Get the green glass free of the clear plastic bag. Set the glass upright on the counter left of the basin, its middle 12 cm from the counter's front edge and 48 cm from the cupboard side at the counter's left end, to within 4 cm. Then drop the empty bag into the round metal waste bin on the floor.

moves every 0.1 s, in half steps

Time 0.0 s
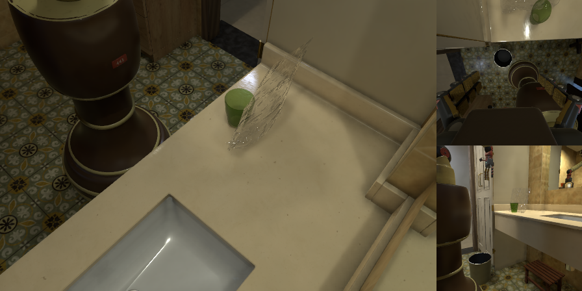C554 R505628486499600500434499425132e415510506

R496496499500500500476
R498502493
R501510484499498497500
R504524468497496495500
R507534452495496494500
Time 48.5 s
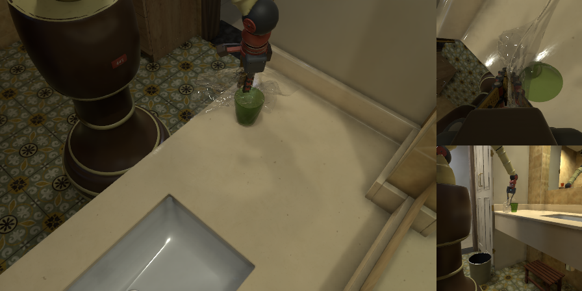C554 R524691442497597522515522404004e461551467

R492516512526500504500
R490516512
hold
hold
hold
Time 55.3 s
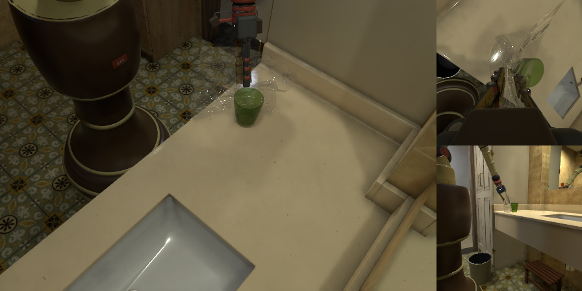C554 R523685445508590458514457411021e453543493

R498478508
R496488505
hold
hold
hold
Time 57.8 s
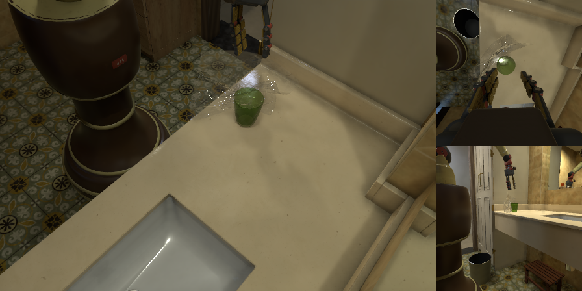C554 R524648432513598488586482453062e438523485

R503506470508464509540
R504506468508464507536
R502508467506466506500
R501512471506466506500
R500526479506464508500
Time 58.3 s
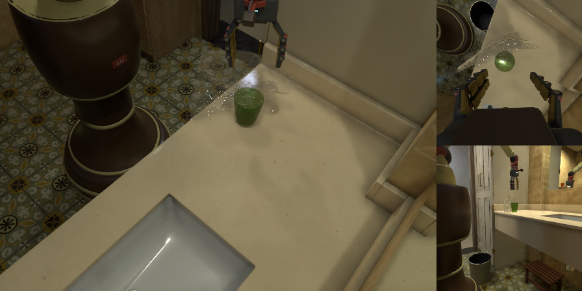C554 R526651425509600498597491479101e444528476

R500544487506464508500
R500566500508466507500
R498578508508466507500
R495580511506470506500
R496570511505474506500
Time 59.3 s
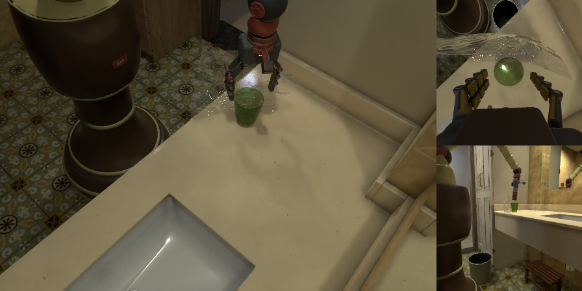C554 R526677426498600508598500521102e458544466

hold
R497508501
R496522501
R496536501
R496542501
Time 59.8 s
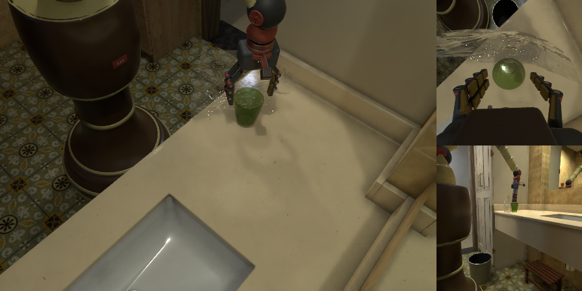C554 R526683426498600508598501521102e459547465

R495544503
R495542503501502498500
R495534503
R496524501
R496510501
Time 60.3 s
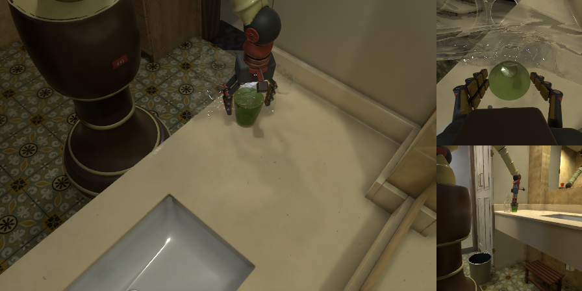C554 R525693426498600509598500520102e462552463

hold
hold
R497498501500500500472
R498498499
hold
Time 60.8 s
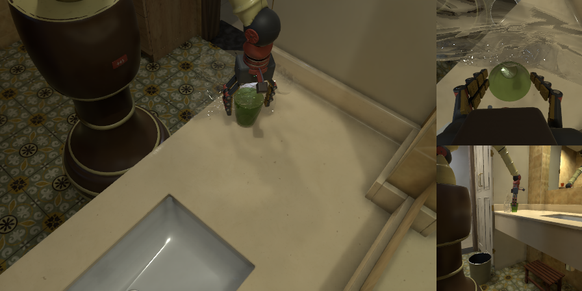C554 R525694426498600509598500520101e462553463

hold
hold
hold
hold
hold
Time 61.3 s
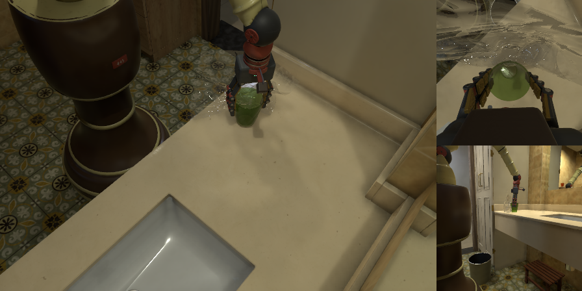C554 R525693426498600509598500520081e462553463

hold
R496496501500500500490
hold
hold
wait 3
R498482499
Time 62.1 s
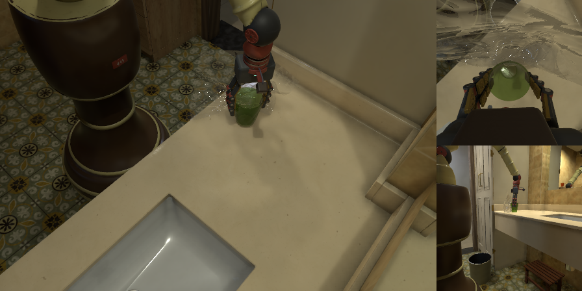C554 R525693426498600509598500520081e462553463

R496468492500502500500
R489458474498508499500
R479462452498514499500
R474472429496518501500
R469486417495522503500
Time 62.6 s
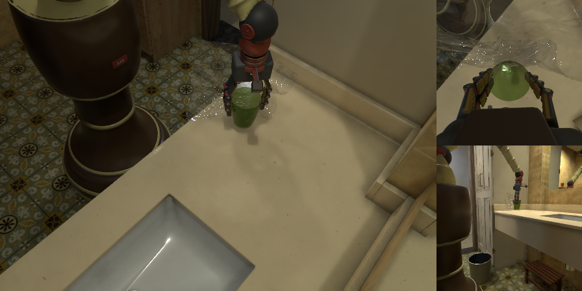C554 R522686417499600507599500511081e458549460

R468494415493524502500
R470496415494526500500
R467494417494526500500
R467494417493524502500
R467494417493524502500
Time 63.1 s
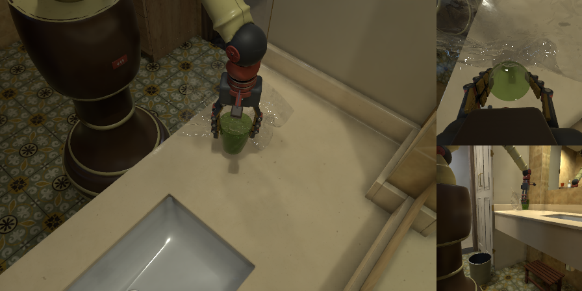C554 R514686394498600503599502488081e454553450

R467496417493526502500
R468496415493526502500
R468494415491524501500
R469494417491524501500
R469496419494526500500
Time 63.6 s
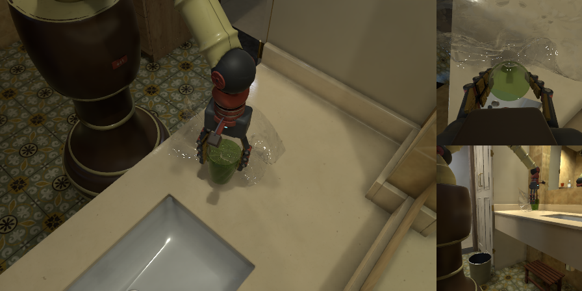C554 R507686372496600498594502465081e451559440

R469496417494526500500
R469494417493524502500
R469494417493524502500
R468496421493524502500
R473502433494520500500
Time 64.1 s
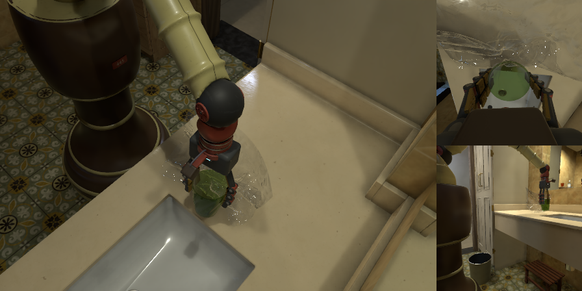C554 R499686349494600494583502444081e448568430

R476506449494514500500
R481510467496508501500
R487512481
R493508496
hold
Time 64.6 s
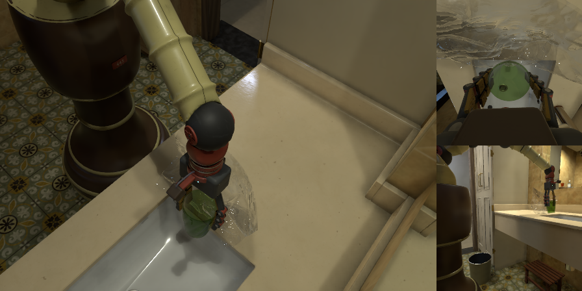C554 R495689340493599492579501439081e447575425

R499494504
hold
R499496502
hold
R501496504
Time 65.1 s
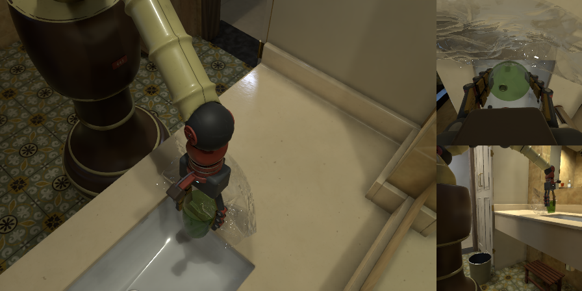C554 R495689340493599492579501439081e447575425

R503496505
hold
R501494504
hold
hold
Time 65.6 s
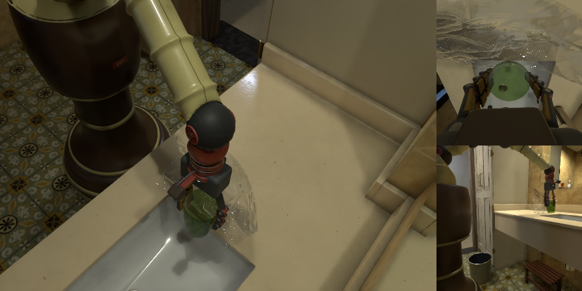C554 R495689340493599492579501439081e447575425

hold
hold
R499498504
R499502504
R498506506500502500500
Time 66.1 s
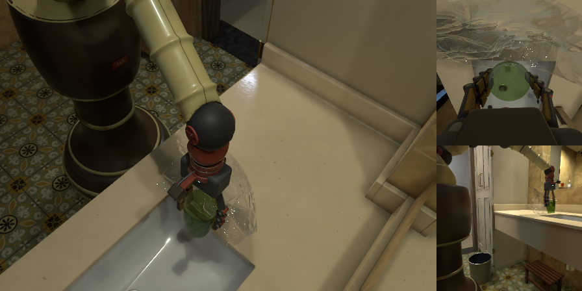C554 R495690341493599492579501439081e447575425

R499508504
R497506501
R496506499
R494504498
R494506500
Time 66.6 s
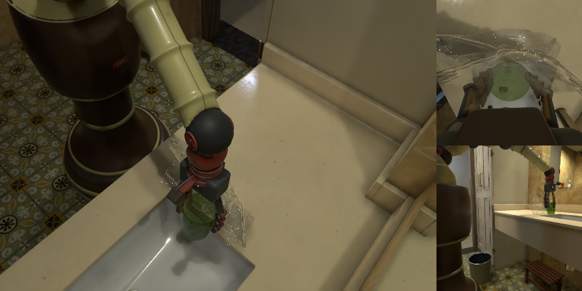C554 R494693340493599492579501438081e447577424

R496504501
R497506501
R498506499
R496508501
R496506501498500499500
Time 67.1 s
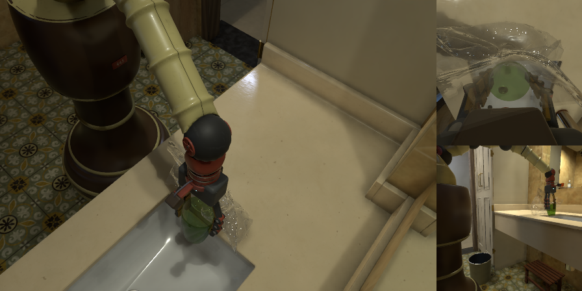C554 R494696339493599492579501438081e447579424

R496506501
R496504499
R496506499
R496506499
R496506501
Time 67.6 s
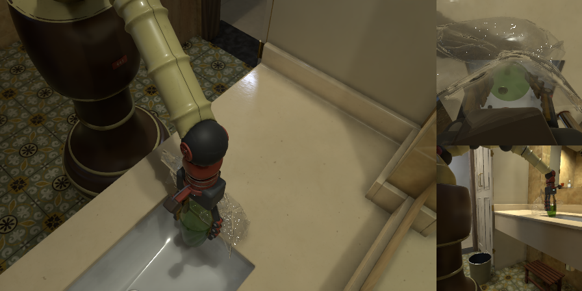C554 R493698338493599492579500438081e446581423

R496506501
R496506501
R496508499
R498506499
R496506501
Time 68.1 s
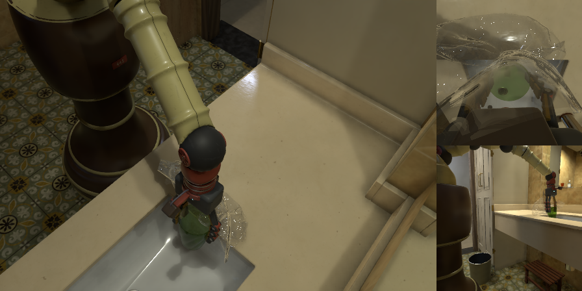C554 R492702337493599492579500438081e446583422

R496506501
R496506501
R496506499
R496506499
hold
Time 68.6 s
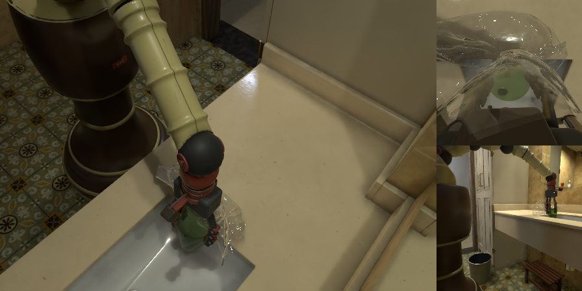C554 R491705336493599492579500438081e446586421

hold
hold
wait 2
R499494504
hold
hold
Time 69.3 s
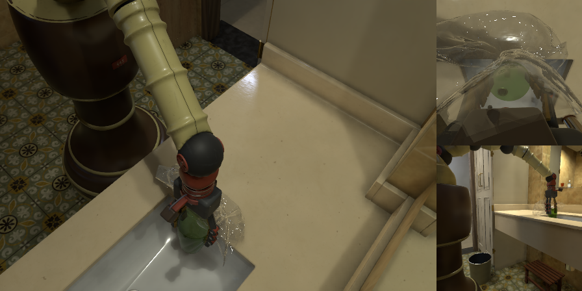C554 R491705336493599492579500438081e446585421

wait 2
R497500501
R497504501
R496508501
R496506499499500502500
R498506499
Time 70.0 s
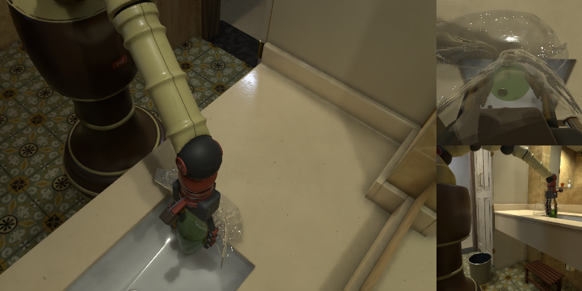C554 R490707336493599492579501438081e446587420

R497508501
R497510501
R496508501
R497508501
R497508501
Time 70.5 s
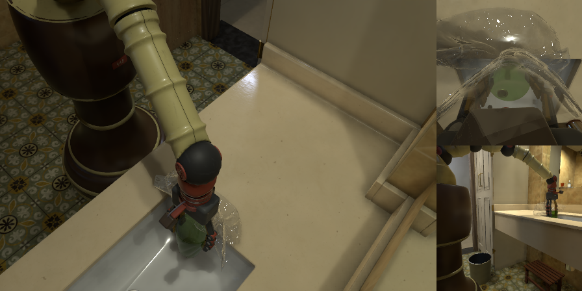C554 R490709335493599492579501438081e446590420

R497508501
R496510501
R496510501
R497512501
R497510501
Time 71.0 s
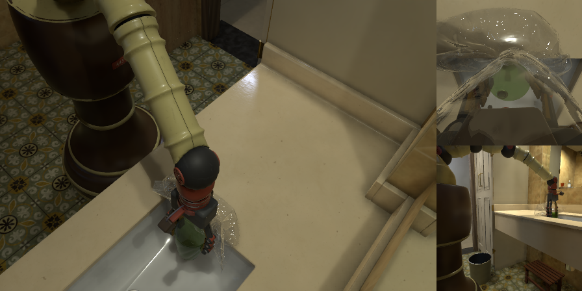C554 R489712334493599493578501438081e446593419

R497510501
R497508503
R499506504
hold
hold
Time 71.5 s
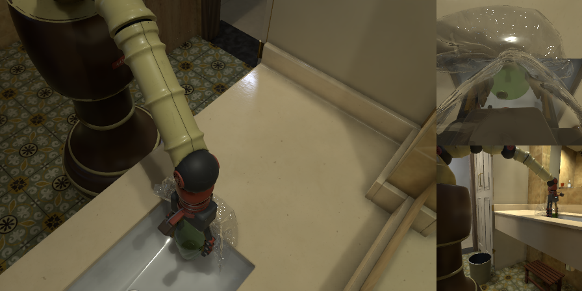C554 R489714334493599492579501438081e446594418

hold
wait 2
R500504506
R502508507497500503500
R502512507494498505500
R504512508494498505500
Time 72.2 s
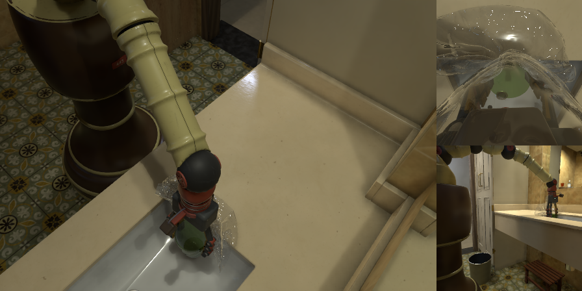C554 R489716334492599491579501439081e447595419

R501510509494500505500
R501512509494500505500
R501512509494500505500
R500510506494500505500
hold
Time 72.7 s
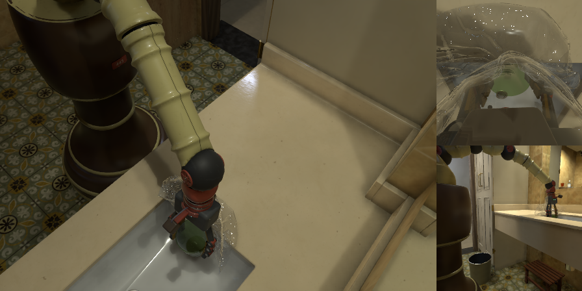C554 R489718334489599487579501438081e448596419

hold
R501506509
R500502508
R498490506
R498476506
R497460503
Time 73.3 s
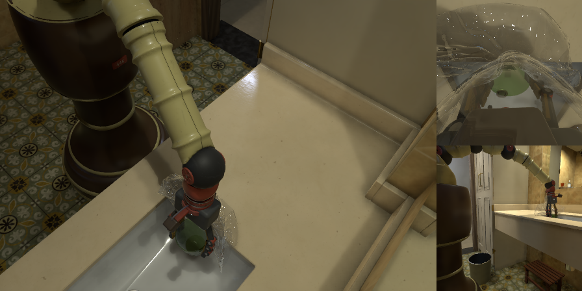C554 R489716334488598487579501438081e448594420

R497446501497500503500
R498432499497500503500
R499426502496500505500
R500420500494500505500
R499422502494500505500
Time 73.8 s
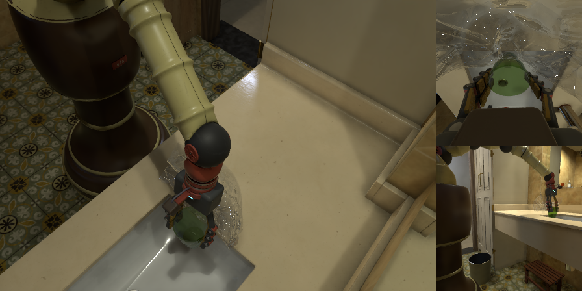C554 R489699334485597483579501438081e448583423

R499420502494500505500
R503426509496498505500
R516438528497490503500
R533458550497482503500
R546476567497476501500
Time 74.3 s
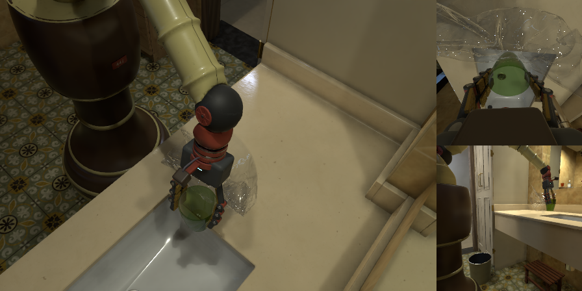C554 R492685339484596478583501444081e448569430

R552490575499472502500
R552494577502470501500
R552496577503472499500
R552494577503472499500
R552496577502470501500
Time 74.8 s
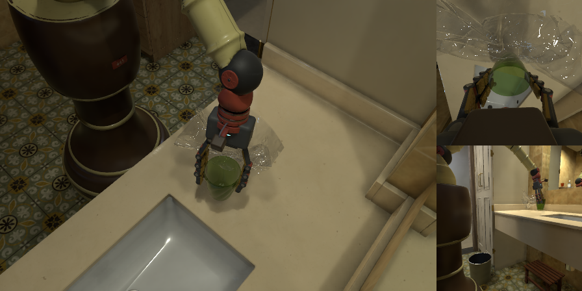C554 R507684360491596474595502470081e453560442

R552494575500470500500
R552496577500472500500
R550496576501472498500
R550494574503470499500
R550494576502470501500
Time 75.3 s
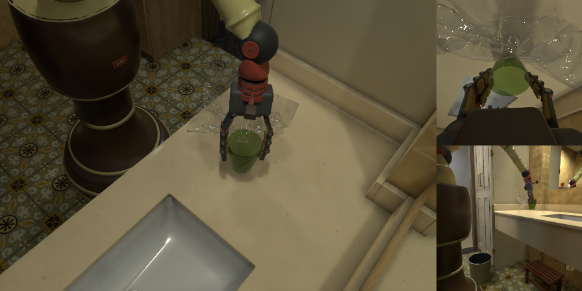C554 R520684378497596473600501494081e458555452

R550496574502472501500
R547502571500474500500
R540506561501476498500
R528518544501482498500
R516526524503490499500
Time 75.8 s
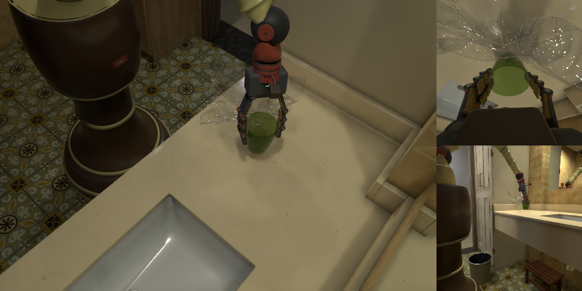C554 R532687396503596473598502518081e462553461

R505530512
R501522503
hold
R496498501
hold
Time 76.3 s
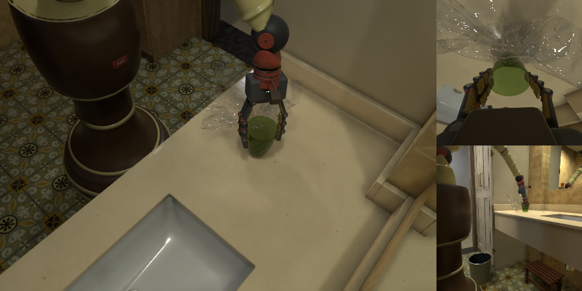C554 R533692397504596474598501518081e464556460

hold
hold
R498496499500498500500
R496496499
R494496498
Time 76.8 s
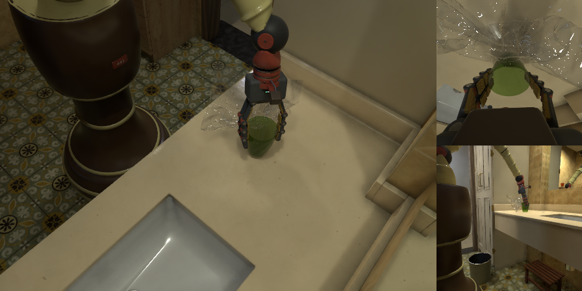C554 R533692396504596473598502519081e464556460

R494496498
R496496499
hold
hold
R499494497496500499500
R498492493492500498500
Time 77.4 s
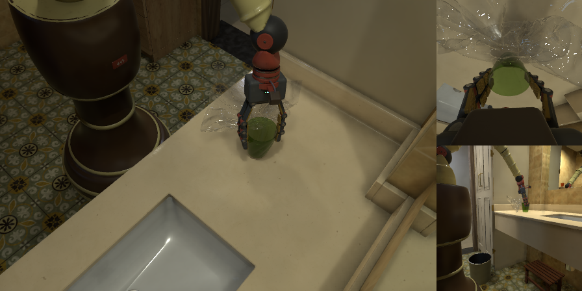C554 R533692396504596472598502519081e464557460

R497488489484502497500
R499486483478502497500
R500484481472500496500
R500484481466500496500
R498488493464500495500
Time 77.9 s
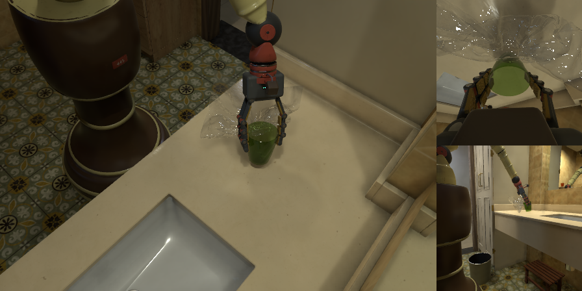C554 R533690391507586450598503518081e463557465

R497496510462500494500
R495502522464500493500
R495502524470500495500
R495500517476500495500
R495500511484500497504
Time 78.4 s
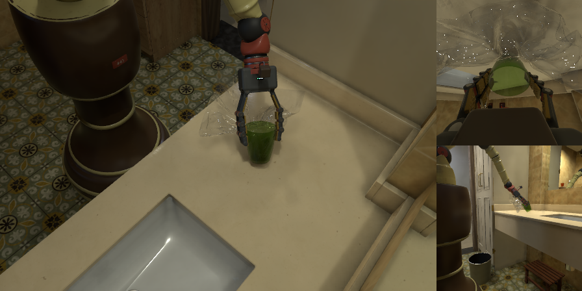C554 R533690395511570429598503518081e462564475

R496504513490500499500
R496506520494500498500
R492510527496500499500
R491512529
R492514527
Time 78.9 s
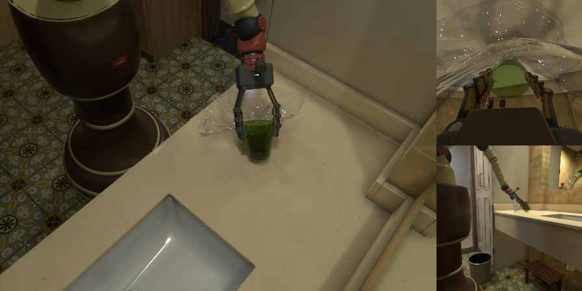C554 R532693401512566426598503518081e462566479

R493514523498500499500
R493516521
R493518521498500499500
R494520519
R494520519498500499500
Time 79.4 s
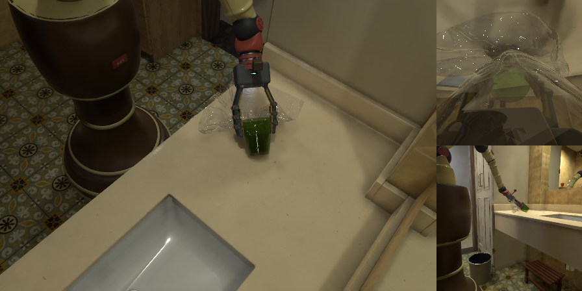C554 R531698406512565425598503518081e464569482

R493520517
R493522517498500499500
R494518513
hold
hold
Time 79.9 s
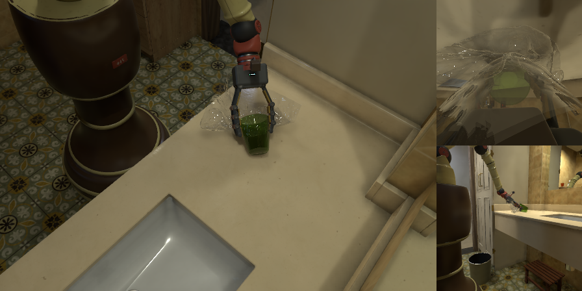C554 R530701410511563423598503517081e465572483

hold
R496506499
R496510501
R496514501
R496516501502500501520
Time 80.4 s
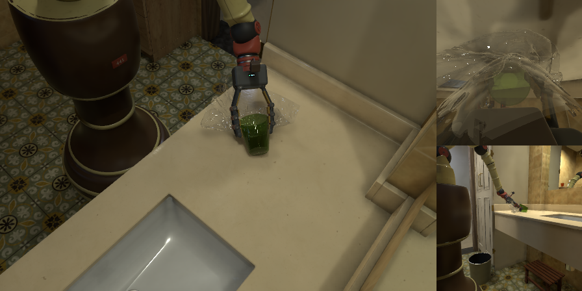C554 R530703410512563423598503517081e465573483

hold
hold
hold
hold
hold
